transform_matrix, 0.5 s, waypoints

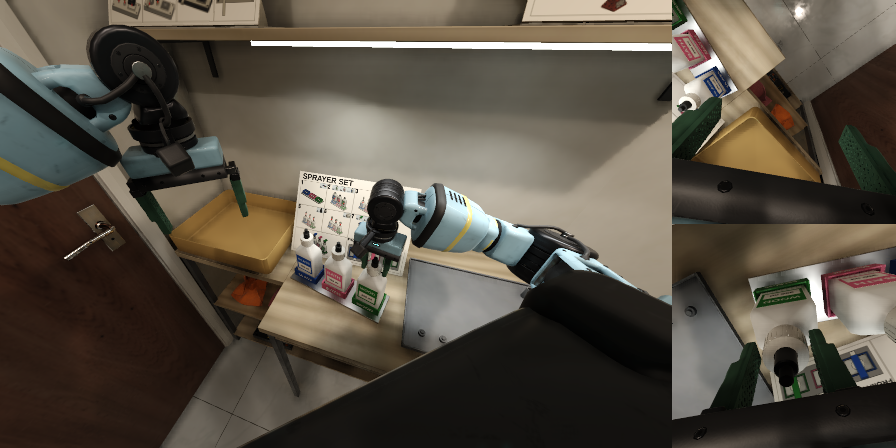R 418 -265 176, 0 0 -100, 77 64 0, 46. L 467 61 405, 0 0 -100, 0 100 0, 110. Base. Camera 109 -32 640, 71 -28 -65, -37 -93 0
right matrix: -0.642 0.767 0.003 0.418 0.767 0.642 -0.003 -0.265 -0.004 0.000 -1.000 0.176; gripper: 0.046
left matrix: -1.000 -0.001 0.001 0.467 -0.001 1.000 -0.003 0.061 -0.001 -0.003 -1.000 0.405; gripper: 0.110
base: 0.000 0.000 0.000

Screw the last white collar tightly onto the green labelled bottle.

right matrix: -0.919 0.394 0.004 0.418 0.394 0.919 -0.002 -0.265 -0.005 0.000 -1.000 0.176; gripper: 0.004
left matrix: -1.000 0.000 0.000 0.467 0.000 1.000 0.000 0.061 0.000 0.000 -1.000 0.405
